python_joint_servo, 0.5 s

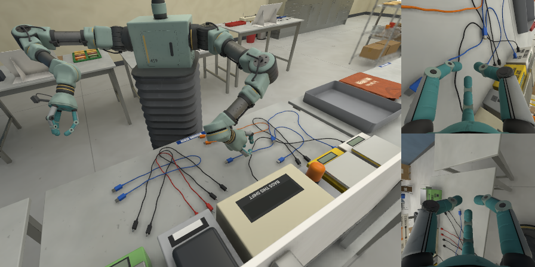R joints -64 110 45 135 47 -67 -73, 502 -335 223, 74 0 -67, -67 0 -74, 27, tips 0 -21 146, 19 11 147, -18 11 147. L joints 84 40 -119 89 131 -131 46, 405 403 80, -43 58 -69, -40 56 72, 27, tips 0 21 147, 19 -11 147, -19 -11 147. Torso joints 435. Base. Camera 1042 270 670, -77 -9 -63, -8 100 -4
right.servo_j([-1.114, 1.923, 0.785, 2.361, 0.828, -1.168, -1.278])
right.gripper.move(0.027)
right.move_thumb(0.000, -0.021, 0.146)
right.move_index(0.019, 0.011, 0.147)
right.move_middle(-0.018, 0.011, 0.147)
left.servo_j([1.471, 0.698, -2.071, 1.562, 2.290, -2.283, 0.800])
left.gripper.move(0.027)
left.move_thumb(0.000, 0.021, 0.147)
left.move_index(0.019, -0.011, 0.147)
left.move_middle(-0.019, -0.011, 0.147)
torso.move(0.435)
base.move(0.000, 0.000, 0.000)

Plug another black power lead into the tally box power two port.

right.servo_j([-1.120, 1.925, 0.785, 2.359, 0.823, -1.167, -1.274])
left.servo_j([1.350, 1.040, -1.944, 2.043, 1.715, -2.346, 0.433])
left.move_thumb(0.000, 0.021, 0.146)
left.move_middle(-0.018, -0.012, 0.147)
torso.move(0.437)
